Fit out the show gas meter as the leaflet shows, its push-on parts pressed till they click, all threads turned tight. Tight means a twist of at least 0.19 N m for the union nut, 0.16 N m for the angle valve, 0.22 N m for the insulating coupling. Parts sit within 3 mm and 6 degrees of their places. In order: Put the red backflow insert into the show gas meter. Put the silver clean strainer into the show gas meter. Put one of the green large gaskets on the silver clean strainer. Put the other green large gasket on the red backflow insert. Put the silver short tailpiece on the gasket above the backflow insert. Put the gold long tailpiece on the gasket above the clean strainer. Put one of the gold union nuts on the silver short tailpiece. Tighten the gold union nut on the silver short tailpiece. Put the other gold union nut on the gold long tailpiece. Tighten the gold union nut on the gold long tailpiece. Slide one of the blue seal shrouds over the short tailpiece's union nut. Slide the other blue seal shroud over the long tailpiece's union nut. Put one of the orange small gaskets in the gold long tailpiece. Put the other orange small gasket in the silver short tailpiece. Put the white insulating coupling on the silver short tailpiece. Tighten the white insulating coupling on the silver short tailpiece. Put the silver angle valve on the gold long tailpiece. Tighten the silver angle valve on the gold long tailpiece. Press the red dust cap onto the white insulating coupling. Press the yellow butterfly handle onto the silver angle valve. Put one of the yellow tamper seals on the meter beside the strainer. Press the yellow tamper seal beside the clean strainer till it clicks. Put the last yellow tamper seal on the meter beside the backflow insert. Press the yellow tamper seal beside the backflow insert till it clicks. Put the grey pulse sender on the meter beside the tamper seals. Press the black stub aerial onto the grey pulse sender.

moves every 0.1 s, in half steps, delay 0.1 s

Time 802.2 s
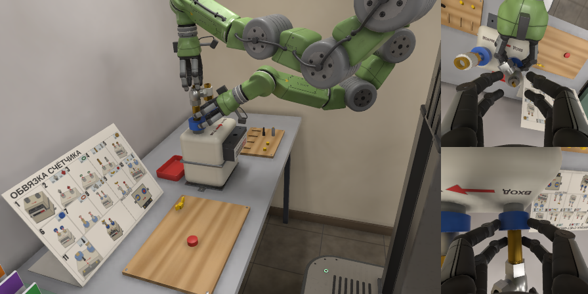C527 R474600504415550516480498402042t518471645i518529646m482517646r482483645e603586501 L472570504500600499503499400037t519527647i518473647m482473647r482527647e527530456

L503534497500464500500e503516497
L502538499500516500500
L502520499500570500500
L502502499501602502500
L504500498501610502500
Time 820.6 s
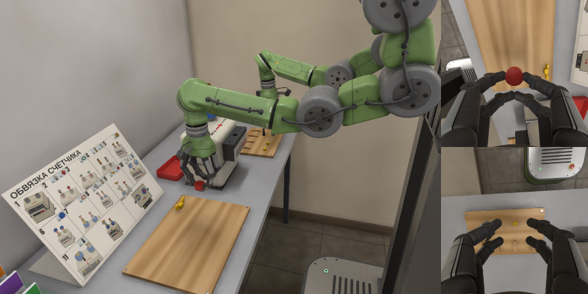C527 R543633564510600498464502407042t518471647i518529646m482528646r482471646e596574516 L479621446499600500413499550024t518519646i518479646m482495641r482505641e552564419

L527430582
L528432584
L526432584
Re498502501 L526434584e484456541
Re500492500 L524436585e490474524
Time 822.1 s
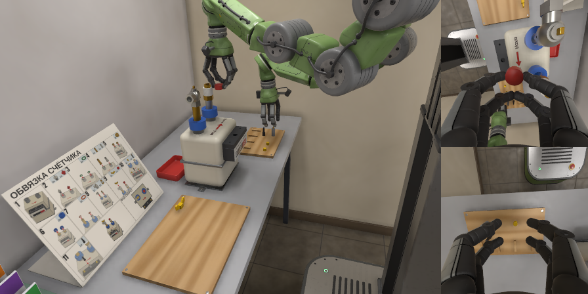C527 R543633564510600498464502407042t518471647i518529646m482528646r482471646e596574516 L494573518501600499413501550024t519519646i518479646m482495641r482505641e539532460

L465484573i499537481
L457496554i499537481
L465510530i499537481
L478516509i499537481
L490514498i499537481
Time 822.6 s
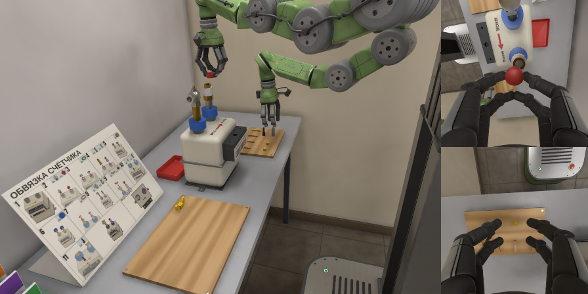C527 R543633564510600498464502407042t518471647i518529646m482528646r482471646e596574516 L486570537501600498413502550024t519519646i518479646m482495641r482505641e531517475

Li499537481
Li499537481
Li499537481
Li499537481
Li499537481
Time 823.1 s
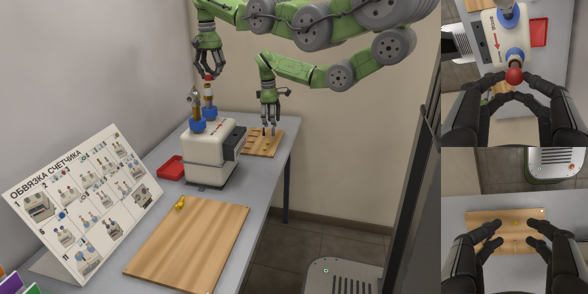C527 R543633564509600498464501407042t518471647i518529646m482528646r482471646e596574516 L484572537500600500413500550024t519519646i518479646m482495641r482505641e530518475

Li499537481
L501498493i499537481
L501498493i499537481
Li499537481
Li498537481
Li498537481
L501500493i498537481
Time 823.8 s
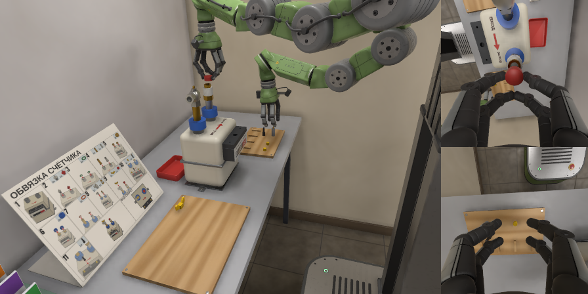C527 R543633564510600498464501407042t518471647i518529646m482528646r482471646e596574516 L484572537500600500413500550024t519519646i518479646m482495641r482505641e530519475

L498502490i498537481
L497502488i498537481
L499502487i498537481
L499504487i498537481
L497504488498500501500i498537481
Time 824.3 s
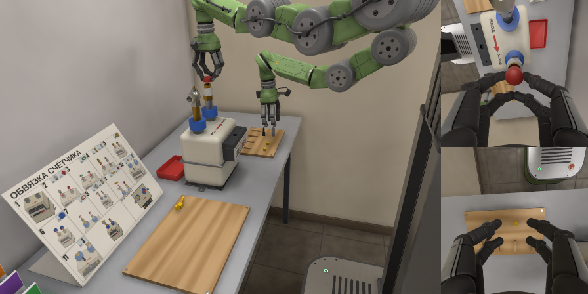C527 R543633564510600498464501407042t518471647i518529646m482528646r482471646e596574516 L483573535500600500413500550024t519519646i518479646m482495641r482505641e530520474

L498504490i498537481
L501502493i498537481
L502504495i498537481
L502502495i498537481
L502502495i498537481
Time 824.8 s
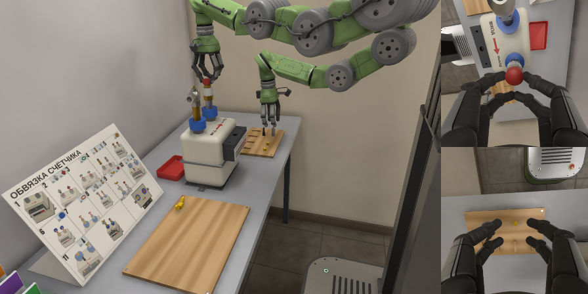C527 R543633564510600498464501407042t518471647i518529646m482528646r482471646e596574516 L483574534500600499413500550024t519519646i518479646m482495641r482505641e530521474

L503506497i498537481
L503506497i498537480
L503506497i498537480
L503508497i498537481
L501510497t500475489i498536481
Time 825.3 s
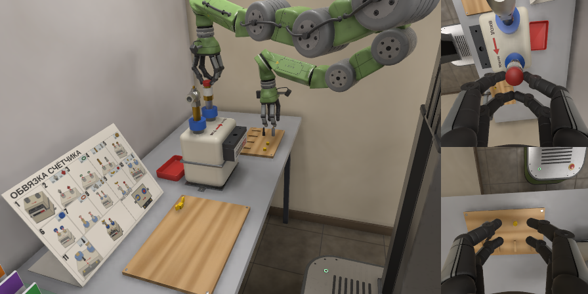C527 R543633564509600498464501407042t518471647i518529646m482528646r482471646e596574516 L483576534500600499413500550024t519519646i518480646m482495641r482505641e530522474

L500506496i498536481
L502504495i498537481
L502506495i498537481
L504508494i498536481
L504510494i498536481
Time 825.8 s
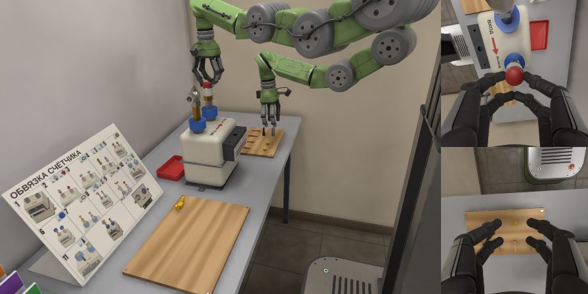C527 R543633564509600498464501407042t518471647i518529646m482528646r482471646e596574516 L483578534500600499413500550024t519519646i518480646m482495641r482505641e530523473

L502514495i498536481
L502516495i498536482
L503518492i498536482
L503518492i498536482
Li498536482
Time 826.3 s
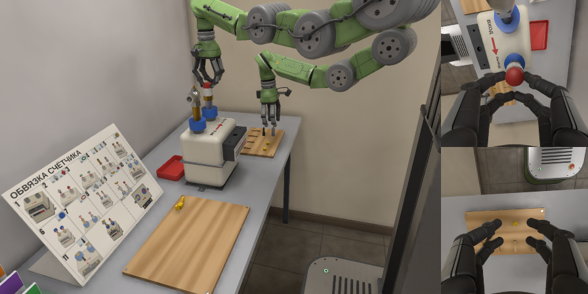C527 R543633564509600498464501407042t518471647i518529646m482528646r482471646e596574516 L483578534499600499413499550024t519519646i518480646m482495641r482505641e530524473

Li498536482
Li498536482
Li498536482
L502516495t500487495i499519493m500510495r500490495
L502512495t500501500i500501500m500501500r500499500
L503510492i500499500m500499500r500501500
Lt500501500i500499500m500499500r500501500
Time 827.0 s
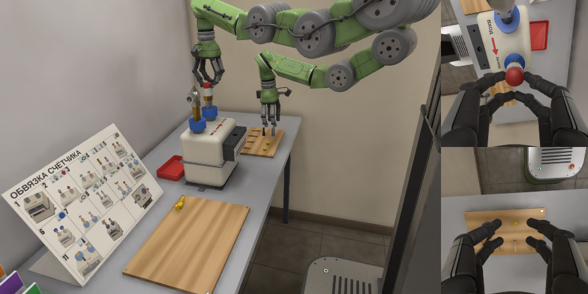C527 R543633564509600498464501407042t518471647i518529646m482528646r482471646e596574516 L483578534499600499413500550026t519521646i518479646m482494642r482506642e530524474

Lt500501500i500499500m500498500r500502500
Lt500502500i500498500m500498500r500502500
Lt500507500i500493500m500487502r500513502
Lt500508500i500492500m500485503r500515503
L501488497t500507501i500494501m500485504r500515504
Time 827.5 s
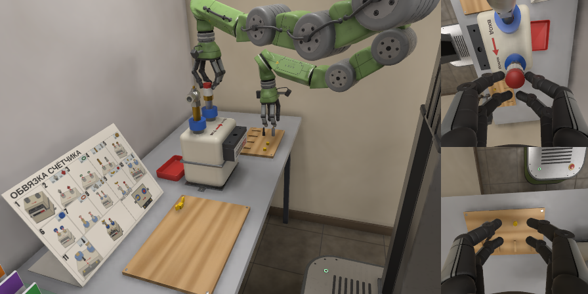C527 R543633564510600498464501407042t518471647i518529646m482528646r482471646e596574516 L483580534500600499413500550036t519526646i518474646m482486643r482514643e530525473

L501466497t500501501i500500501
L501440493t500496500i500504501m500500502r500500502
L501416487t500494500
L495406472500498500500t500494500i500505500
L489410457t500495500i500506500
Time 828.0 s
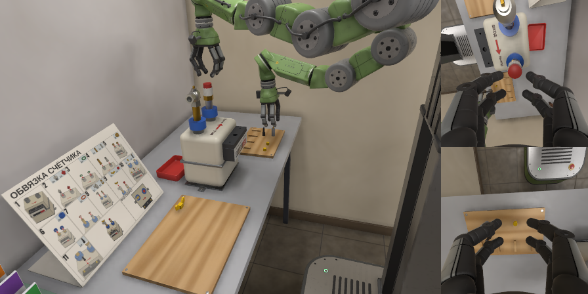C527 R543633564510600498464501407042t518471647i518529646m482528646r482471646e596574516 L482565533499600499413500550036t519526647i518474647m482478647r482522647e530518473

L481428439499498498500t500494498i500510497m500509497r500491497e488470470
L472450423499496498500t500498500i500502500m500501500r500499500e486492460
L467478410i500500501m500499500r500501500e486506451
L465500400499496498500i500498501
L466524397
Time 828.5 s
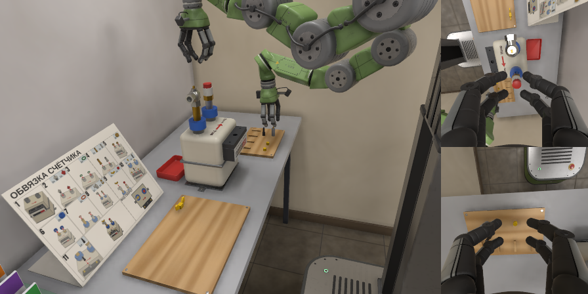C527 R543633564510600498464501407042t518471647i518529646m482528646r482471646e596574516 L475552514500600500412500547026t519521647i518479647m482481646r482519646e527513463

L466542402497496499500
L468556407
L471566415498496501500
L472574421
L474580426500496500500e497556460
